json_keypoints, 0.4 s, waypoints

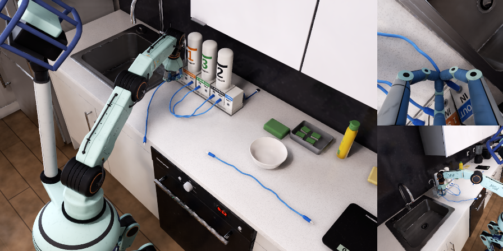R 563 335 964, -1 14 -99, 95 31 4, 2, tips 0 -10 135, 10 3 134, -7 2 133. Base. Camera -201 -886 2080, 41 58 -71, 81 -58 0
{"arm": {"points": [564.0, 317.6, 1082.3, 552.6, 331.4, 963.1, 573.9, 338.4, 964.0], "thumb": [0.0, -10.1, 134.7], "index": [10.0, 2.6, 133.8], "middle": [-6.9, 1.7, 132.7]}, "base": [0.0, 0.0, 0.000]}

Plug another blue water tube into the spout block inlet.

{"arm": {"points": [568.2, 317.7, 1084.4, 558.2, 332.1, 965.2, 577.2, 338.2, 966.1], "thumb": [0.0, 2.9, 124.7], "index": [-6.9, -4.0, 120.6], "middle": [7.9, -4.8, 120.8]}, "base": [0.2, 0.0, 0.000]}
